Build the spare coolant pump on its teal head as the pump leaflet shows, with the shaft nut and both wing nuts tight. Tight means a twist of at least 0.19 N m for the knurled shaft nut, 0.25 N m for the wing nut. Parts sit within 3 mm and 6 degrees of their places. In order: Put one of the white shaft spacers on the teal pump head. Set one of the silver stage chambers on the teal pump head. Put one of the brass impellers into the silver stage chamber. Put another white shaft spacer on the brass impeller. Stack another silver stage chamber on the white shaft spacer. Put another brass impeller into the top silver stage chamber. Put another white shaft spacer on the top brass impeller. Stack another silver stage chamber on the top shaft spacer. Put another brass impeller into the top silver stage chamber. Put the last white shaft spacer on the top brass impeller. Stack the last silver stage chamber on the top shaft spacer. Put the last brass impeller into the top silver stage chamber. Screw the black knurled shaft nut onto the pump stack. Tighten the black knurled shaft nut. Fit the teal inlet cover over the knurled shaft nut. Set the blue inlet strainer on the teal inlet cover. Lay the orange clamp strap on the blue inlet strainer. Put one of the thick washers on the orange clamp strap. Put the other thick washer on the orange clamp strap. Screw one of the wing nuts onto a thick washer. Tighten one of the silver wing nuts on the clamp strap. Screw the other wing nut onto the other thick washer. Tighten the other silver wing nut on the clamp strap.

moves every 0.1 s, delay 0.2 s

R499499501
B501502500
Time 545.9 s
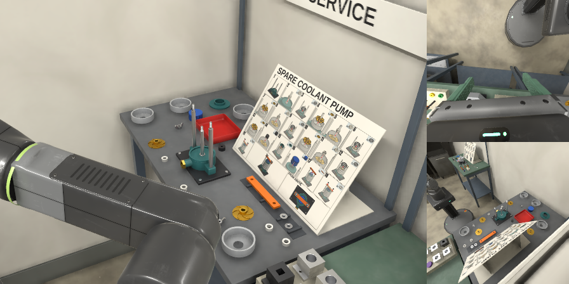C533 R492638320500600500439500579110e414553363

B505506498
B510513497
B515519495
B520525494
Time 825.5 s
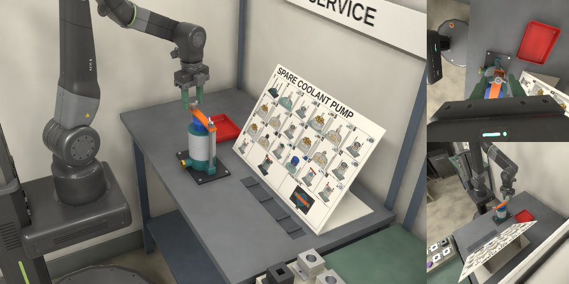C533 R488665562501600500555500583048e425553520

R500500499500445500500
R500500499500445500500
R500500499500445500500
R500499500499445500500
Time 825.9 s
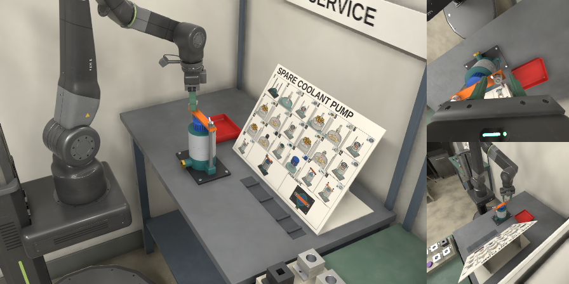C533 R488665562500600500476500597048e425553520

R499499500499445500500
R499499499500445500500
R499500499500445500500
R500500499500445500500
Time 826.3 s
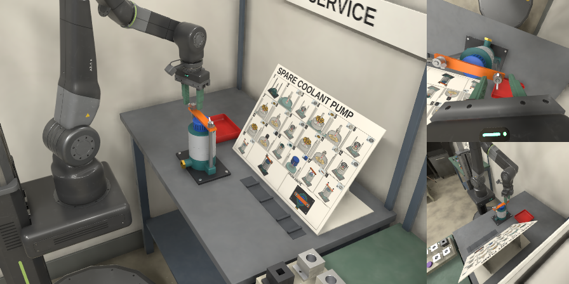C533 R488665562500600500412500548048e425553521

R500500500500445500500
R500499499500445500500
R499499499500445500500
R499499499500445500500
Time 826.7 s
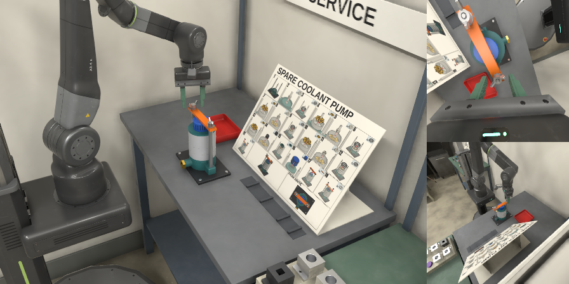C533 R488665562500600500405500467048e425554521

R500500500500445500500
R500500500500445500500
R500500499500445500500
R499499499500450500500
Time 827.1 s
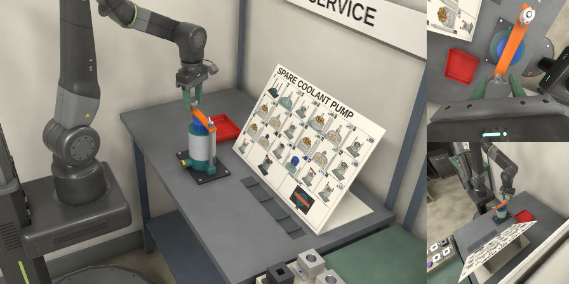C533 R488665562500600500460500408048e425554521

R499499499500459500500
R499499499500473500500
R500499499500488500500
hold
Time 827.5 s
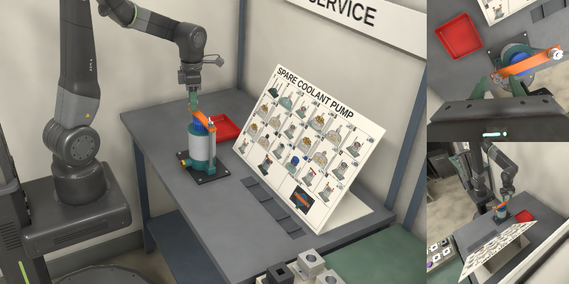C533 R488665562500600499520500402048e425554521

hold
R499500500
R499500500501500500460
R499500499500500500460
R500499499500500500460
R500500500500500500464
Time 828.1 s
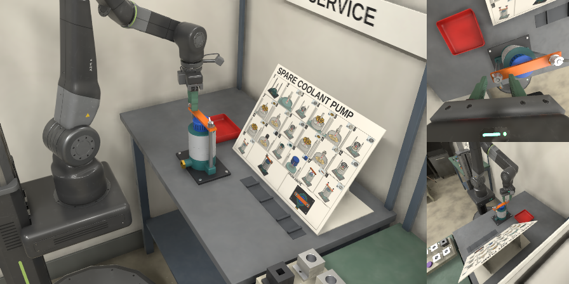C533 R488665562500600500522500403047e425554521

hold
hold
R500500499500508500500
R500500499500521500500
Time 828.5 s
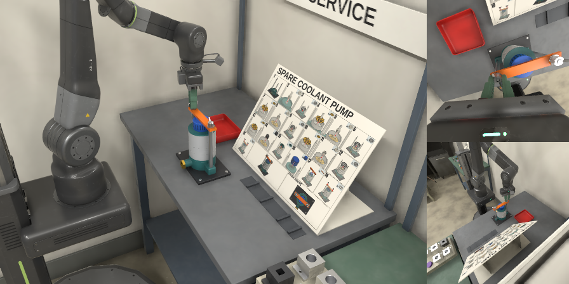C533 R488665562500600500522500403016e425554521

R500500499500534499500
R500500499500546499500
R500500499500553500500
R500500499500556500500
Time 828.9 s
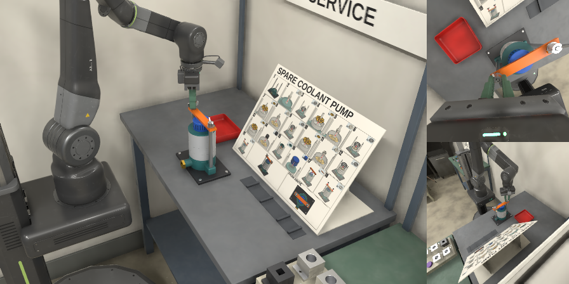C533 R488665562500600500485500401016e425553521

R500500499500556500500
R499500498500555500500
R499500498500555500500
R499500498500556500500
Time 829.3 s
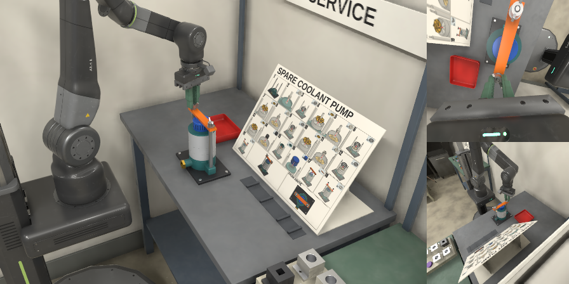C533 R488665562500600500417500445016e425554521

R499500498500556500500
R499500498500556500500
R499500498500556500500
R499500497500556501500
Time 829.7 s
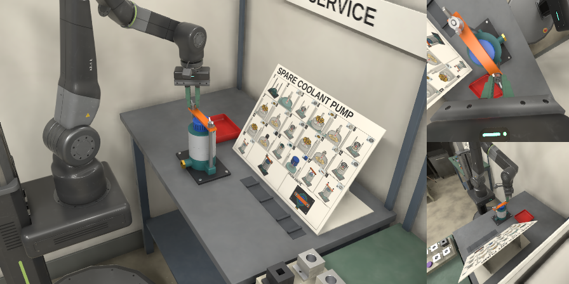C533 R489665562500600500403500525016e425554521

R498499498500555501500
R498499498500555500500
R498499498500556500500
R498499498500556500500
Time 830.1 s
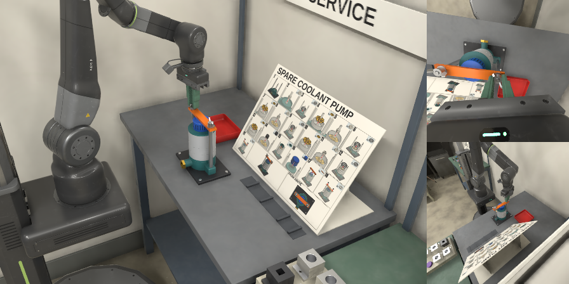C533 R489665562500600500453500588016e425554521

R498499498500556501500
R498499499500556501500
R498499499500556500500
R498499499500555500500
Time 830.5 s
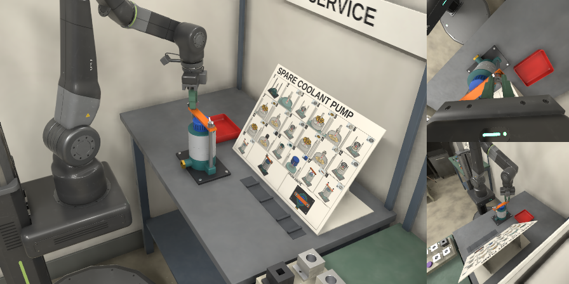C533 R489665562500600500535500594016e425554521

R498499499500551500500
R498499499500544500500
R499499499500536500500
R499499499500528500500
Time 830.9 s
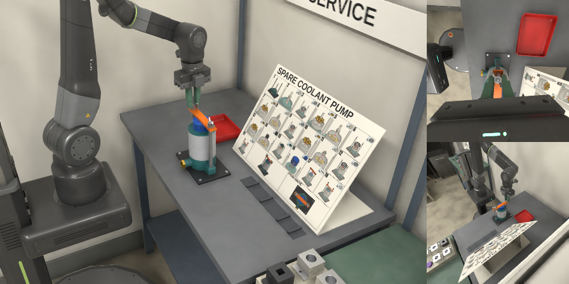C533 R489666562500600500591500542016e425554521

R499499499500521500500
R499499499500516500500
R499499499500511500500
hold
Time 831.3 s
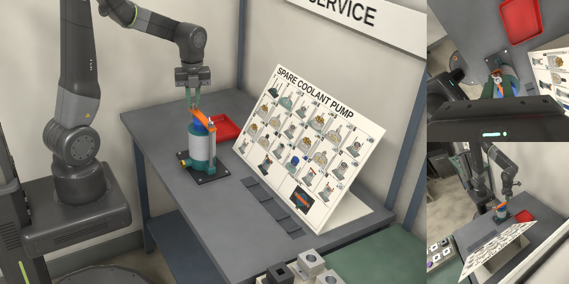C533 R488666562500600500600500506017e425554521

hold
R499499499500502500515
R499499499500502500511
hold
hold
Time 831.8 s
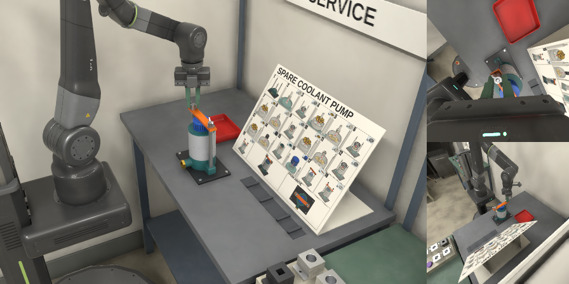C533 R488666562500600500600500500017e425554521

hold
hold
R500499500
R500492499
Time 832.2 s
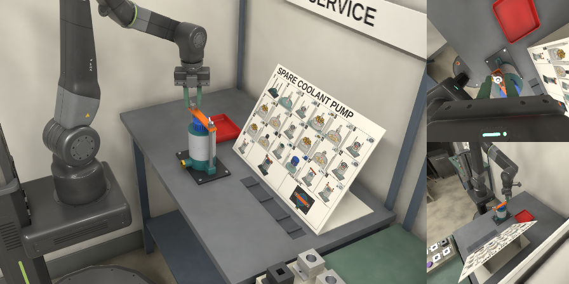C533 R488665562500600500600500499028e425554521

R498483498500499500500
R492473495501491500500
R484466491500481500500
R475465485500470500500
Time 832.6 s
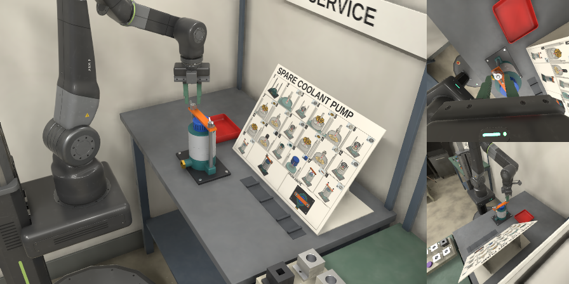C533 R487659561500600500600500504028e421552517

R468469482500461500500
R463473480500457500500
R462476481500457500500
R464481482500463500500
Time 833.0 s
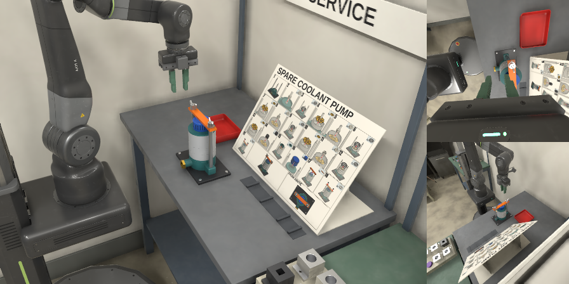C533 R474645554501600500584499555028e407550502

R468486484499471501500
R477491489499483501500
R486495494500493501500
R494498497
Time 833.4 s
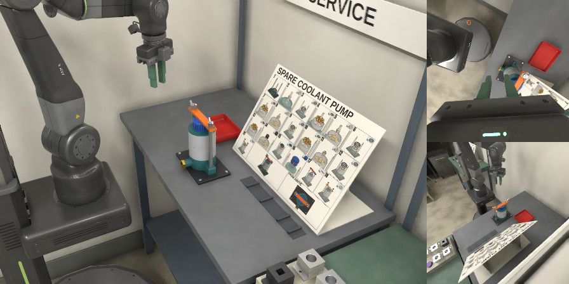C533 R461638548501600500553499585028e396552488

hold
hold
hold
hold
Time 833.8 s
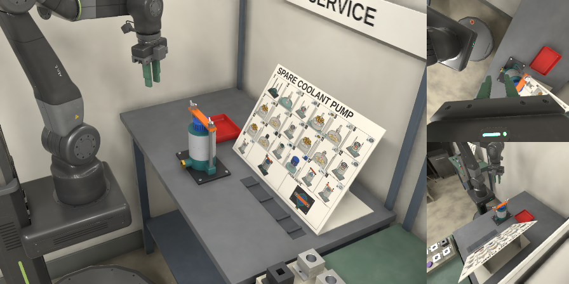C533 R459638547500600500552500586028e395552486

hold
R500500501
hold
hold
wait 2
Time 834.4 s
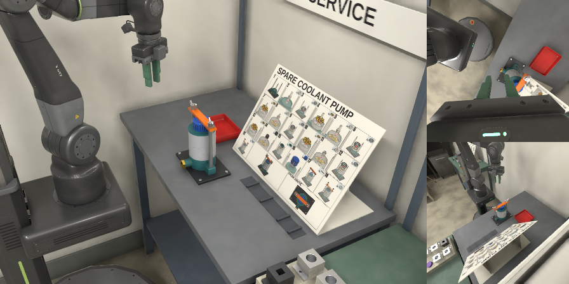C533 R459638547500600500552500586028e395552486

hold
hold
hold
hold
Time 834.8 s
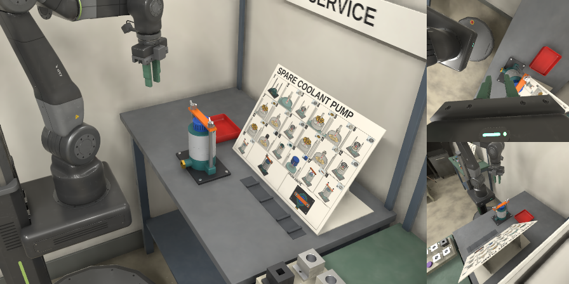C533 R459638547500600500552500586028e395552486

hold
hold
hold
hold
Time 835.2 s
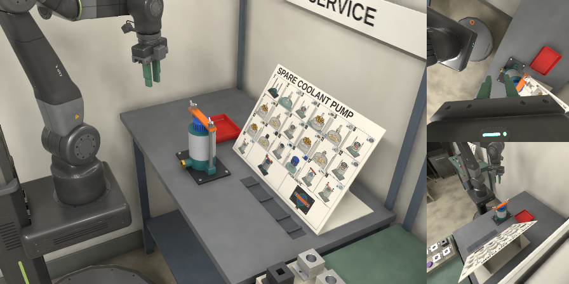C533 R459638547500600500552500586028e395552486

done
